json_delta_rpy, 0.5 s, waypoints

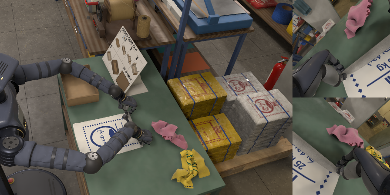R 718 -147 859, -2 -1 -100, 99 10 -2, 0, tips 15 38 125, 24 50 125, 7 51 125, -10 43 56, -22 42 51. L 719 81 861, -2 1 -100, -99 11 2, 0, tips 15 -30 123, 19 -46 124, 5 -43 123, -10 -43 56, -22 -41 51. Base. Camera 226 -1037 2270, 33 62 -72, 93 -36 11

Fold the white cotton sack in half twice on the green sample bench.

{"right": {"position": {"x": 12.6, "y": -0.6, "z": -6.0}, "rotation": {"roll": 0.0, "pitch": -0.5, "yaw": -0.2}, "thumb": {"thumb_x": 3.2, "thumb_y": 25.3, "thumb_z": -10.4}, "index": {"index_x": -3.8, "index_y": -11.2, "index_z": -4.8}, "middle": {"middle_x": -1.7, "middle_y": -10.4, "middle_z": -5.7}, "ring": {"ring_x": -0.1, "ring_y": 0.2, "ring_z": -0.2}, "little": {"little_x": 0.6, "little_y": -0.6, "little_z": 0.5}}, "left": {"position": {"x": 11.5, "y": 2.0, "z": -6.0}, "rotation": {"roll": 0.0, "pitch": -0.6, "yaw": 0.2}, "thumb": {"thumb_x": 3.0, "thumb_y": -20.8, "thumb_z": -7.0}, "index": {"index_x": 0.6, "index_y": 10.2, "index_z": -4.5}, "middle": {"middle_x": -0.1, "middle_y": 6.9, "middle_z": -4.1}, "ring": {"ring_x": -0.1, "ring_y": -0.2, "ring_z": -0.2}, "little": {"little_x": 0.4, "little_y": 0.0, "little_z": 0.0}}, "base": {"forward": 0.0, "left": -0.1, "turn_left": 0.0}}
